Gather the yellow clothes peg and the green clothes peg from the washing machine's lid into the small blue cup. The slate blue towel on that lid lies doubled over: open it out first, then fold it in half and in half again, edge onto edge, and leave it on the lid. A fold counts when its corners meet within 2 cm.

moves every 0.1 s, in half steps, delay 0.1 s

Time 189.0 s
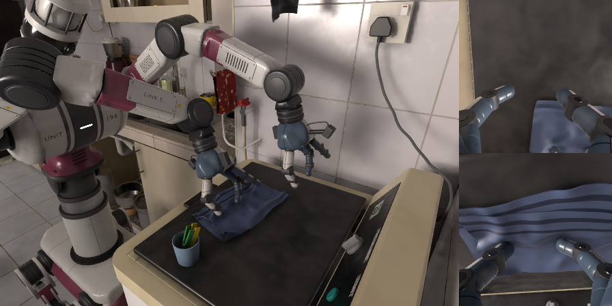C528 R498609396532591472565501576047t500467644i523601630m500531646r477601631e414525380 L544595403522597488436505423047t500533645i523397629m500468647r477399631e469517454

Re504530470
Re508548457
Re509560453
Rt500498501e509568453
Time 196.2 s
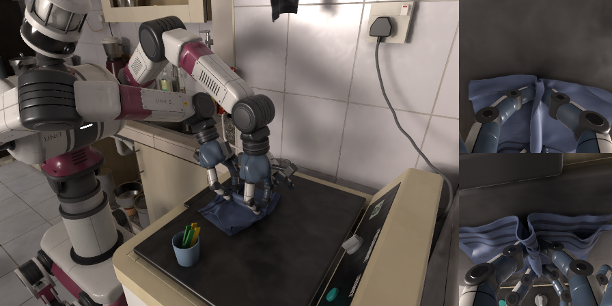C528 R500609407535588467567501574000t500487646i523601631m500505648r477601631e419537379 L518609392508599492433500425002t500514645i523397629m500494647r477399631e460518446

R501506501t500535477i500493506m500453460r500493506 Lt500474487i500506505m500534476r500502502
Ri500492506r500492506 Lt500467480i500506505m500543464r500505504
Lt500468480i500506505r500506504
Rt500535478i500494504r500494504 Li500506505m500543465r500506505
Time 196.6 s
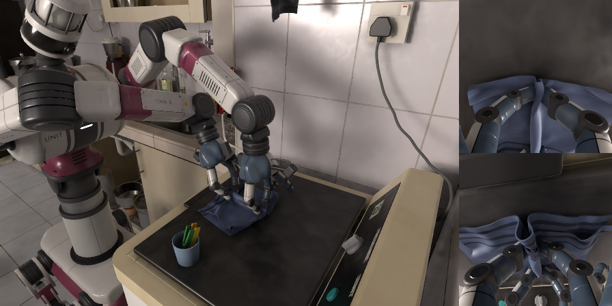C528 R500609407535588467567501575000t500488646i523593637m500505647r477593637e419537379 L518609392508599492433499425000t500512645i523402633m500495646r477404635e460518445

Ri500494504r500494504 Li500506505r500507504
Ri500493504r500494504 Li500507505r500507504
Rr500495503 Lr500506504
Lr500507504
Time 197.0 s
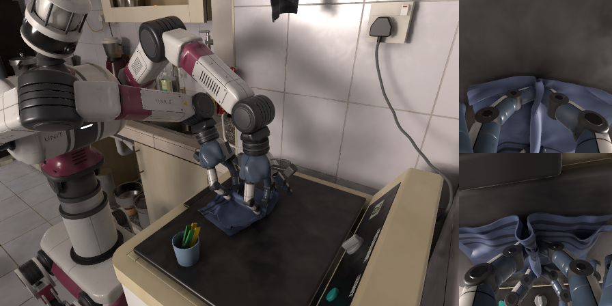C528 R500609408536588468567500575000t500488646i523589640m500505647r477587641e419537379 L518609392508599492433499425000t500512645i523410639m500495646r477413640e460518445

Ri500493504 L501506501i500502501r500506503
R503502500501498499500r500498501 L501502501i500502501r500503502
R501494501504496496500i500493504r500498501 L501494501i500502501r500503501
R500484500507494493500r500498501 L501482501i500503502
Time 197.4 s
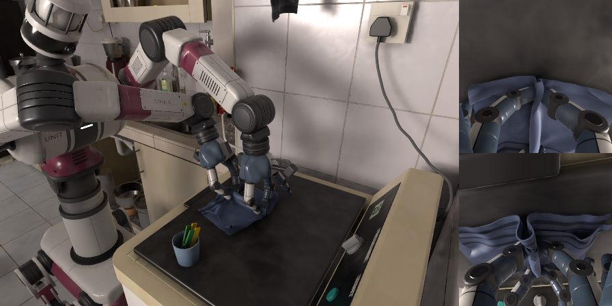C528 R500609408537588469566499575000t500488646i523586641m500505647r477584643e419537378 L518609392508599492433499425000t500512645i523413641m500495646r477418644e460518446

R500472500508492489500t500534479i500495502m500455463r500498501 L501470501501500499500i500504502r500501500
R501462501510490487500t500529484i500496502m500460472r500497501 L503460503503498497500r500502501
R503456506512488484500t500523488i500494503m500467479r500495502 L506454506503498497500i500502501
R506452508514488483500t500519491i500495502m500473485e475484462 L509452511501500496500i500502501
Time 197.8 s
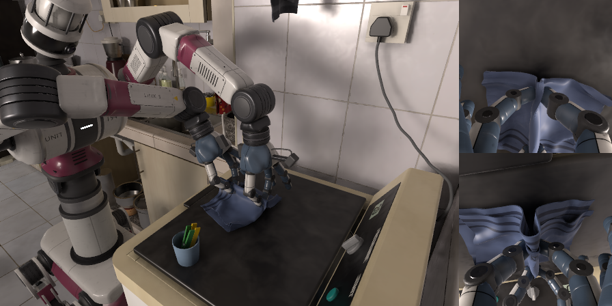C528 R501601409548585479559487579000t500488646i523579645m500505648r477580644e414532371 L519601393510599493434501425000t500512645i523417643m500495646r477421645e458514447

R507450513512488484500i500498501r500497501e478488468 L510450515501500496500i500502501
R510452515510490484500e484490479 L510450518503500494500
R513454518510490484500i500501499e487490485 L515452520503500494500i500502501
R513454521508490486500e487490488 L515454522503500494500
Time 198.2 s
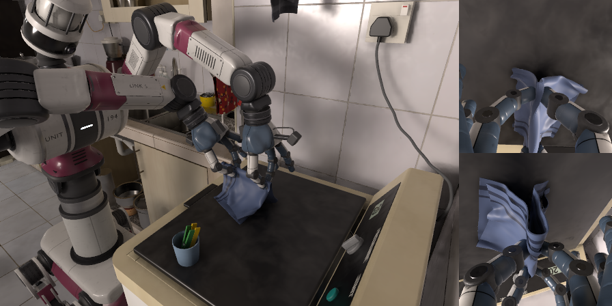C528 R503590412559580489551474582000t500488646i523577646m500505648r477577645e410529366 L521590397514599495434505425000t500512645i523419644m500495646r477422645e455509450

R513456521508490489500i500501499e494494494 L515456522503498494500
R515462520507492490500 L513460521503498494500
R512470517505494491500 L512468517503500494500
R509478514504494493500r500501500 L510478513
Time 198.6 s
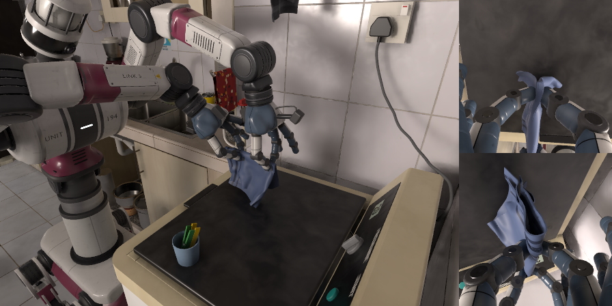C528 R505582416565576496544467583000t500488646i523577645m500505648r477577645e409528366 L523582401518598496435508424000t500512645i523419644m500495646r477422645e454506452

R506484508503496494500 L507484510501500499500
R504490504 L503490506501498499500
R501496501
hold
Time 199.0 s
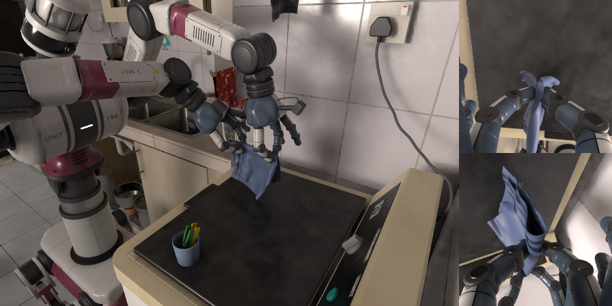C528 R507579418567574499541464584000t500488646i523577645m500505648r477578645e409527366 L525579402519598497436510424000t500512645i523419644m500495646r477422645e453505453

hold
hold
hold
hold
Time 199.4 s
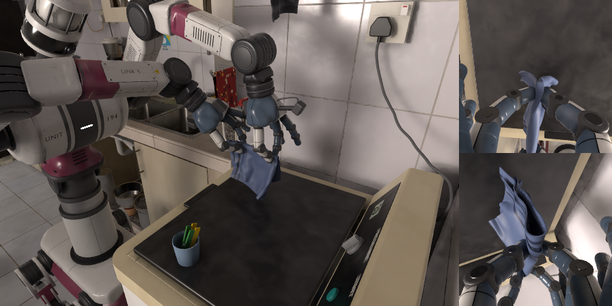C528 R507579418567574499541464584000t500488646i523577645m500505648r477578645e409527366 L525579402519598497436510424000t500512645i523419644m500495646r477422645e453505453

R500502500
hold
hold
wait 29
Le514496517
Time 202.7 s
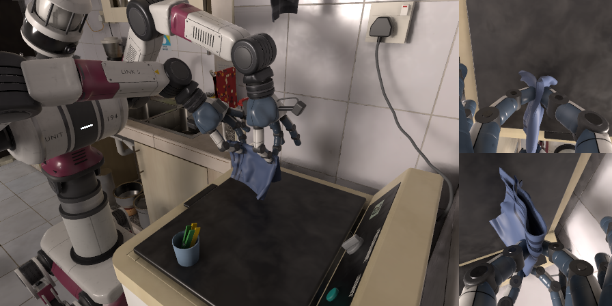C528 R507579418567574499541464584000t500488646i523577645m500505648r477578645e409527366 L525579402519598497436510424000t500512645i523419644m500495646r477422645e453505453

Le530494535
L501500501e540496544
Le543500544
Le543504544
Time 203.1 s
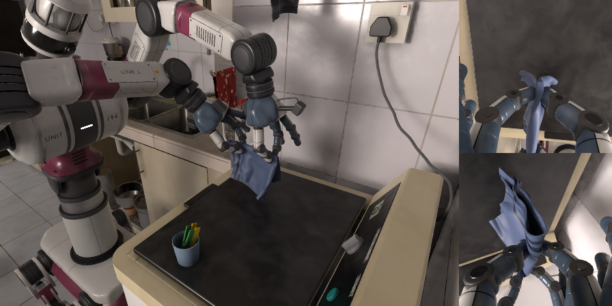C528 R507579418567574499541464584000t500488646i523577645m500505648r477578645e409527366 L525579402519598497436510424000t500512645i523420644m500495646r477422645e461504460

Le545510543
Le542514537
R504502504503496497500 L504502504503500497500
R506500508506494494500 L507500507508498491500
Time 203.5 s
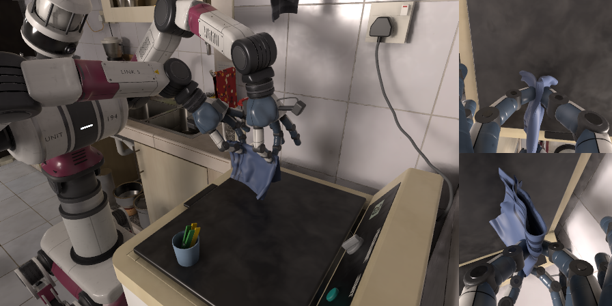C528 R507580418567574499541464584000t500488646i523577645m500505648r477578645e409527366 L525579402519598497436510424000t500512645i523420644m500495646r477422645e467506467

R507500513508492491500 L509500511514498488500e488500483
R512504514513490490500 L510504515517496486500e487500479
R516506518514488488500 L514506517519496483500
R516504518515486487500 L516504518521496481500
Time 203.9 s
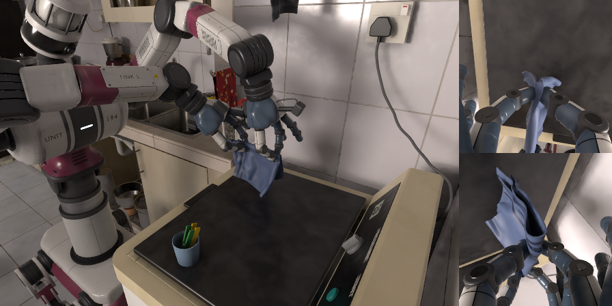C528 R509580421572569508533456584000t500488646i523577645m500505648r477578645e409531363 L528580406528596507439524424000t500512645i523420644m500495646r477422645e465506463

R515502520515486487500 L513502518522496483500
R516504521515486487500 L515504520522494483500
R516506518512488487500e504534484 L516504518519496483500
R513504515511490488500e504532487 L512502514517496486500
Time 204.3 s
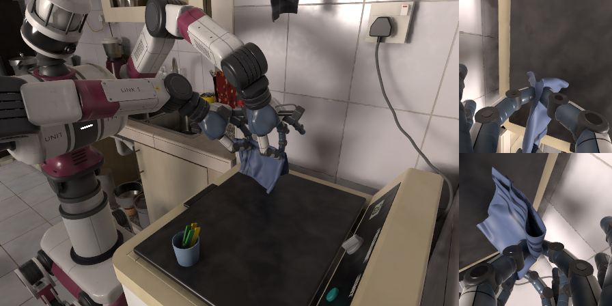C528 R512580425576562521522446581000t500488646i523577645m500505648r477578645e409535360 L530580409538590521445541427000t500512644i523420644m500495646r477422645e461507458

R509500511508492491500e504526490 L509502511514496488500
R506502508507494493500e501518493 L506502508511498491500
R504502504e501510496
L501500501
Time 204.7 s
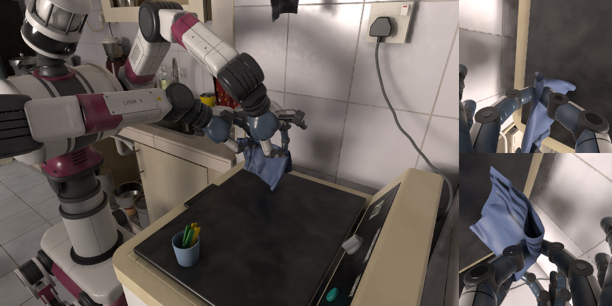C528 R515581427578555529513440579000t500488646i523577645m500505648r477578645e410541358 L533580412546584531451553431000t500511644i523420644m500494646r477422645e459508453

hold
R500500500
hold
hold
hold
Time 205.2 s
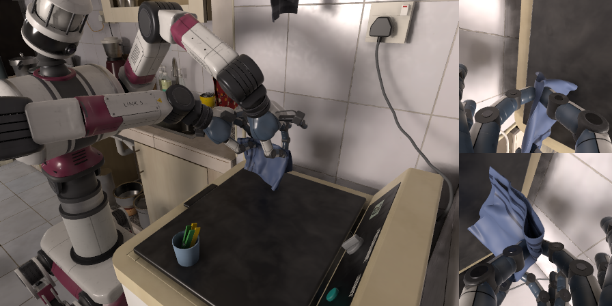C528 R515581427578554530512439578000t500488646i523577645m500506648r477578645e410541358 L533580412546583531451553431000t500511644i523420644m500494646r477422645e458508453

hold
R499510499 L496498499500500497500
R496520496499500501500 L490496499499500496500
R493528490497502503500 L486494495496500496500
R488530486496504504500 L483496489496500496500
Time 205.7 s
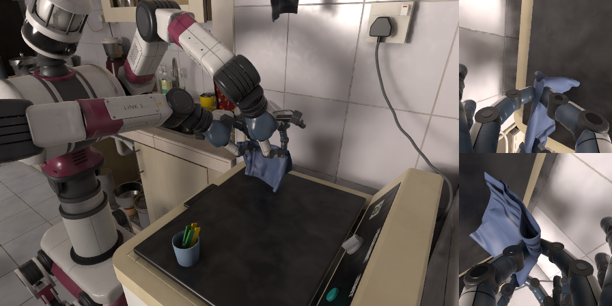C528 R514584427578555529513440579000t500488646i523577645m500506648r477578645e410542357 L532580412548582531452554431000t500511644i523420644m500494646r477422645e457507453

R484532479496504504500 L477504481496500499500
R480530472496504504500 L474510475497502500500
R477528467494506506500 L474514469496502501500
R475524468494506506500 L474518469
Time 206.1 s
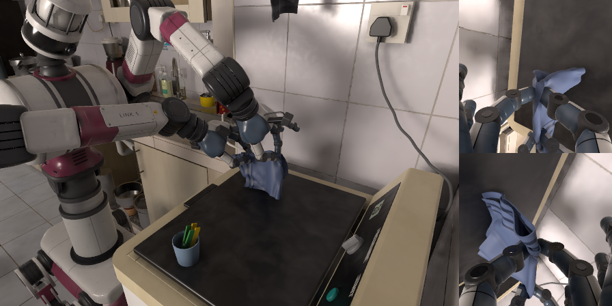C528 R511590422577558525517443580000t500488646i523577645m500506648r477578645e408543355 L527581408549583528452552429000t500511644i523420644m500494646r477422645e454506452

R475522468494506506500e485504480 L475522468496500504500e503512489
R475524468495506509500e486502483 L477526467494502506500
R478522471493506510500e488496489 L481528468495502509500
R478518474493506510500 L482528469495502509500
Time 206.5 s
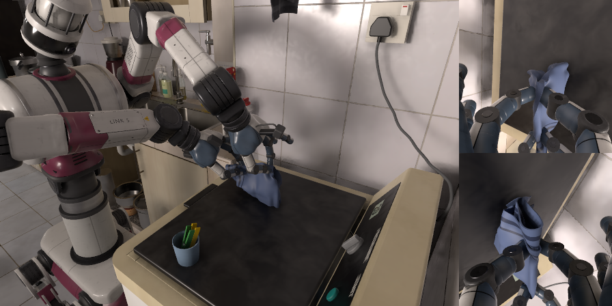C528 R505595415575563519524447581000t500488646i523577645m500505648r477578645e405543351 L522586401546585525450548428000t500511644i523420644m500494646r477422645e454508449

R480518472495508511500 L482532469492502509500
R480518472495508511500 L484532468492502509500
R481518473493508513500 L484534471493502510500
R483518475492508511500 L484534471493502510500
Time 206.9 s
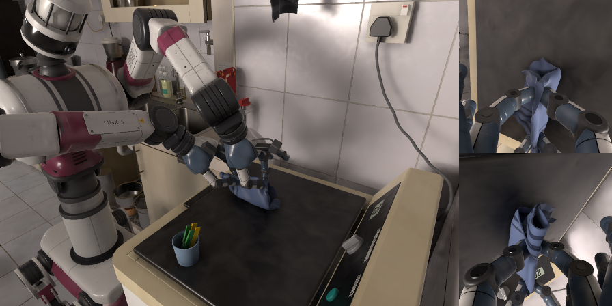C528 R501599409571569512532453582000t500488646i523577645m500505648r477578645e403541349 L518593394541589520446541427000t500511644i523420644m500494646r477422645e455512447

R483518475492508511500 L485536472490504510500
R481518476493508513500 L484534473490504510500
R483516478495508511500e499498499 L485532478493502510500
R487514482496506510500 L488528480495502509500
